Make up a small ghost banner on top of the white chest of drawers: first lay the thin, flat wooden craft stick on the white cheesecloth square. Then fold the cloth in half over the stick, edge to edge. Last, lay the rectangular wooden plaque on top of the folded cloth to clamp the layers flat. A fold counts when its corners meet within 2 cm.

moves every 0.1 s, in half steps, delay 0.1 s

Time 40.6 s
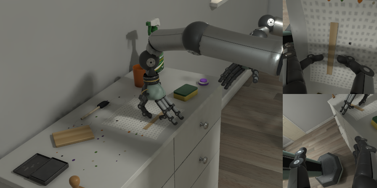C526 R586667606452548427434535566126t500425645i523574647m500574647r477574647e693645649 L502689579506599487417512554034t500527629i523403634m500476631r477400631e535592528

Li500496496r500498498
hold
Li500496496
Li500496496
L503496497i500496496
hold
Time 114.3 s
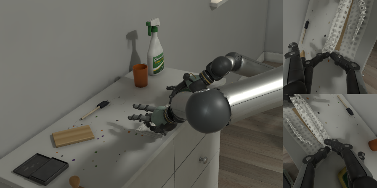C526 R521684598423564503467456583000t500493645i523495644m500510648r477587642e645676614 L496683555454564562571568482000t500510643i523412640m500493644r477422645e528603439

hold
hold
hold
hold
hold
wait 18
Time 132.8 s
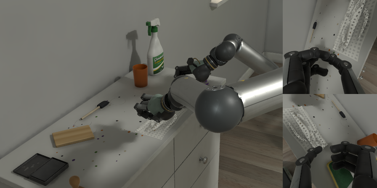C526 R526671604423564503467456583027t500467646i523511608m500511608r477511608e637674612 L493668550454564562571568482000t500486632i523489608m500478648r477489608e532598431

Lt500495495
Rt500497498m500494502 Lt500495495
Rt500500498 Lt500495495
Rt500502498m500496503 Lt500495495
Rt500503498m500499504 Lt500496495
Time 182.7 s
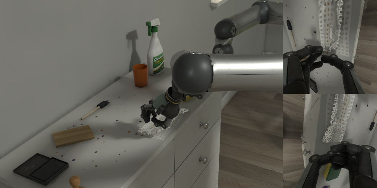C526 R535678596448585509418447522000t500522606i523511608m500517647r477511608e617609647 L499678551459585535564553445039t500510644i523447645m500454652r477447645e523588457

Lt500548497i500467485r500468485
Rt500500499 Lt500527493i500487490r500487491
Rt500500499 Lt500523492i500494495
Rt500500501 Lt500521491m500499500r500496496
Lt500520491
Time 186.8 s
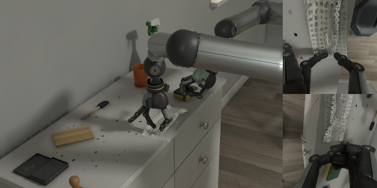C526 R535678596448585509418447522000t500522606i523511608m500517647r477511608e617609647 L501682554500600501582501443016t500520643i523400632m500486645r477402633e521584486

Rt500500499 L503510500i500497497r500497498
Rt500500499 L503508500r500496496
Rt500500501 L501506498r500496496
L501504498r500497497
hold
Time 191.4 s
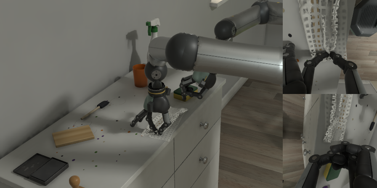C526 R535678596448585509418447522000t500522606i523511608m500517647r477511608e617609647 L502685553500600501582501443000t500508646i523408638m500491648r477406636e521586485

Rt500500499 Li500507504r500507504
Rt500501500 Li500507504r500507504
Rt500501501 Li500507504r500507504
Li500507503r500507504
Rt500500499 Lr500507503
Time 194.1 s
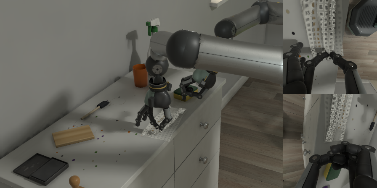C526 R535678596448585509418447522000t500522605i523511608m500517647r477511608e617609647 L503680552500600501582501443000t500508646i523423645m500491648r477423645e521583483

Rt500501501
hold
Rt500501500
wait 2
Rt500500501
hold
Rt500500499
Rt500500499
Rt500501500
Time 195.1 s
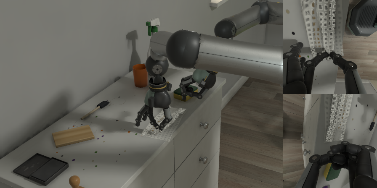C526 R535678596448585509418447522000t500522606i523511608m500517647r477511608e617609647 L503680552500600501582501443000t500508646i523423645m500491648r477423645e521583483

Rt500501502
Rt500501501
Rt500500499
Rt500500499
Rt500501500
Rt500501502
Rt500501501
Rt500500499
Rt500500499
Rt500500501
hold
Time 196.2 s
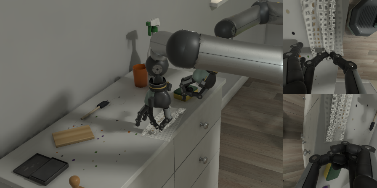C526 R535678596448585509418447522000t500522606i523511608m500517647r477511608e617609647 L503680552500600501582501443000t500508646i523423645m500491648r477423645e521583483

hold
Rt500501499
hold
Rt500501500
Rt500501501
hold
Rt500500499
Rt500500499
Rt500500501
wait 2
Rt500500499
hold
Rt500501500
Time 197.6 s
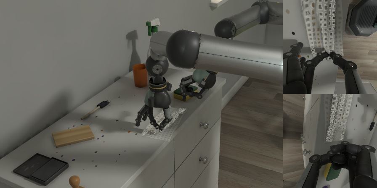C526 R535678596448585509418447522000t500522606i523511608m500517647r477511608e617609647 L503680552500600501582501443000t500508646i523423645m500491648r477423645e521583483

Rt500501501
hold
Rt500500499
Rt500500499
Rt500501500
Rt500501502
Rt500501501
Rt500500499
Rt500500499
Rt500501500
Rt500501502
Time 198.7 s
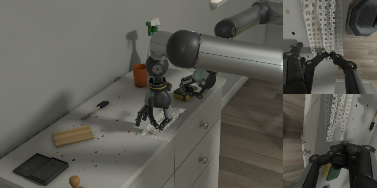C526 R535678596448585509418447522000t500523606i523511608m500517647r477511608e617609647 L503680552500600501582501443000t500508646i523423645m500491648r477423645e521583483

Rt500501501
Rt500500499
Rt500500499
Rt500500501
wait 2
Rt500500499
hold
Rt500501500
Rt500501501
hold
Rt500500499
Rt500500499
R501498498500502497500t500501500
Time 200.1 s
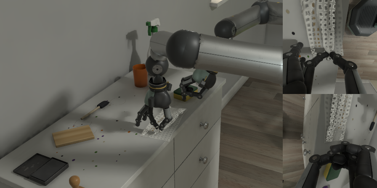C526 R535678596448585509418447522000t500522606i523511608m500517647r477511608e617609647 L503680552500600501582501443000t500508646i523423645m500491648r477423645e521583483

R497496497498506490500t500501502e481484489
R491492498494510482500t500501501e468464479
R484490497492514472500t500500499e453444463
R480488496488518464500t500500499e445432448
R478486495487520460500e442436438
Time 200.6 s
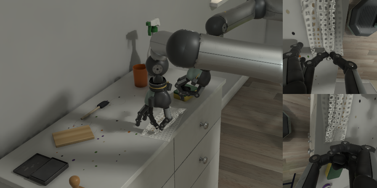C526 R532677595467594507412466534000t500522606i523511608m500517647r477511608e607598639 L503680552499600501582501443000t500508646i523423645m500491648r477423645e521583483

R480486496487520460500t500501502e441442427
R480486496488520461500t500501501e442448417
R484490497490516468500t500500499e452466423
R488490498492512478500t500500499e465482439 L503496500
R496492499496508489500e478492461
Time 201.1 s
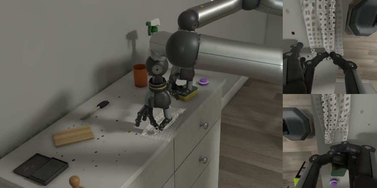C526 R527675594497600501413497549000t500522606i523511608m500517647r477511608e596587623 L503680552500600501582501443000t500508646i523423645m500491648r477423645e521583483

Rt500501501
R504498501500500500500
Rt500501500
hold
hold
Rt500500501
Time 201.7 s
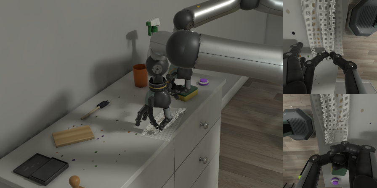C526 R527674594500600500414500551000t500522605i523511608m500517647r477511608e594586619 L503680552500600501582501443000t500508646i523423645m500491648r477423645e521583483

hold
Rt500500501i500500501r500500501
Rt500494511i500507513m500506502r500506513
Rt500468536i500533533m500525504r500533533
Rt500430543i500568530m500543502r500568530
Rt500418529i500578508m500548497r500578508
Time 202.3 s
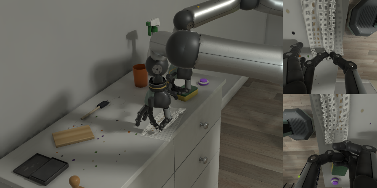C526 R527674594500600500414500550005t500509629i523530635m500532651r477529635e594586619 L503680552500600501582501443000t500508646i523423645m500491648r477423645e521583483

Rt500433509i500558488m500534495r500558488
Rt500456495
Rt500476494i500509493r500511492
hold
Ri500504496
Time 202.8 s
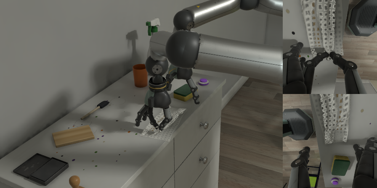C526 R527674594500600500414500551126t500428647i523600632m500573647r477602630e594586619 L503680552500600501582501443000t500508646i523423645m500491648r477423645e521583483

Rt500498499i500502498
Rt500499499
Rt500503499m500497499
R503500500t500506500m500494500
R503502500t500509500m500491500e496494492
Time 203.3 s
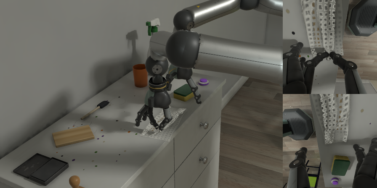C526 R526674594500600500414500551124t500428645i523603629m500570647r477603629e594586619 L503680552500600501582501443000t500508646i523423645m500491648r477423645e521583483

R504504501t500510500m500490500e496492492
R504504501t500509499m500490499e498492493
R504506501t500508499m500490499e496494492
R503506500t500506500m500490500e496498492
R503504500t500506500m500489500e498500496
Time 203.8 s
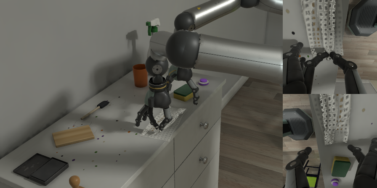C526 R526676594500600500414500550095t500441645i523603629m500554646r477603629e594583618 L503680552500600501582501443000t500508646i523423645m500491648r477423645e521583483

R504504501t500507499m500489500e497500495
R503504503t500508499m500489500
R504506501t500508500m500489500
R503506500t500508500m500488500
R503506500t500509500m500488500
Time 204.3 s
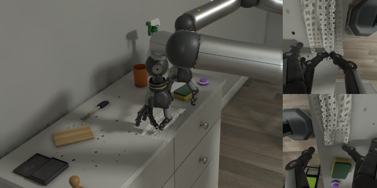C526 R526678594500600500414500550069t500451645i523603629m500537646r477603629e594583618 L503680552500600501582501443000t500508646i523423645m500491648r477423645e521583483

R503506500t500509500m500488500
R504504501t500509500m500489500
Rt500509500m500495500
R504500501t500510500m500496500
Rt500511500
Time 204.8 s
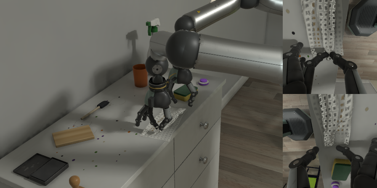C526 R527679594500600500414500550043t500463645i523603629m500524647r477603629e594584618 L503680552500600501582501443000t500508646i523423645m500491648r477423645e521583483

Rt500512500
Rt500503499m500495499
Rt500510497i500496504m500483494r500497502
Rt500502500i500500501m500501500r500499500
Rt500503501m500505502r500501499
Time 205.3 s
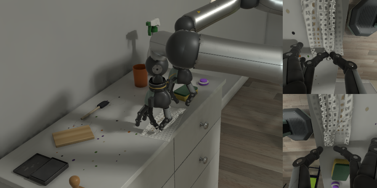C526 R527679594500600500414500550021t500475644i523601630m500513644r477601631e594584618 L503680552500600501582501443000t500508646i523423645m500491648r477423645e521583483

Rt500501501
Ri500501499
hold
Rt500501500
Ri500502498
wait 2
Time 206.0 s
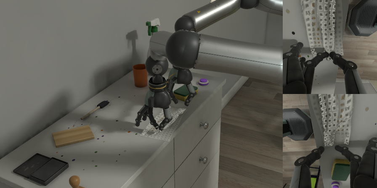C526 R527679594500600500414500550028t500476645i523601631m500521647r477603629e594584618 L503680552500600501582501443000t500508646i523423645m500491648r477423645e521583483

hold
hold
hold
hold
hold
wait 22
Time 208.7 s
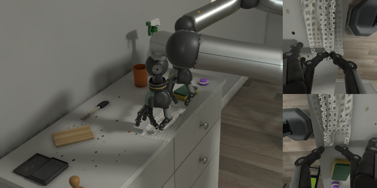C526 R527679594500600500414500550028t500476645i523601631m500521647r477603629e594584618 L503680552500600501582501443000t500508646i523423645m500491648r477423645e521583483

hold
hold
hold
hold
hold
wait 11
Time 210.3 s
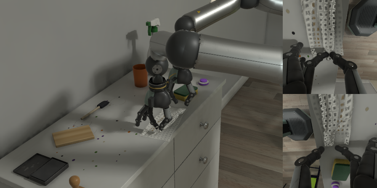C526 R527679594500600500414500550028t500476645i523601631m500521647r477603629e594584618 L503680552500600501582501443000t500508646i523423645m500491648r477423645e521583483

R502504501
R499510502
R499516502
R497520503
R497520503
R502516501
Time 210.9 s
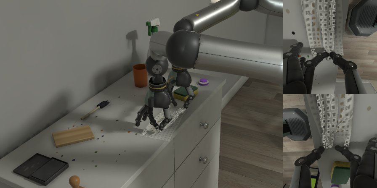C526 R525684595500600500414500550028t500476645i523601631m500521647r477603629e592587617 L503680552500600501582501443000t500508646i523423645m500491648r477423645e521583483

R503514500
R503512500
R503506500
R504508501
Rm500502500
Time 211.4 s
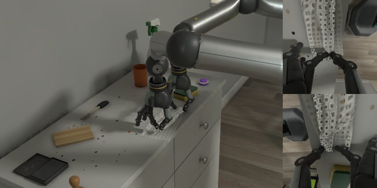C526 R525686595500600500414500551027t500476645i523601631m500521646r477603629e592589616 L503680552499600501582501443000t500508646i523423645m500491648r477423645e521583483

Rm500502501
hold
Rm500502501
Rt500500501
hold
Rm500503502
hold
hold
hold
Rm500504501
hold
hold
Rm500504502
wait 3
Rm500505502
hold
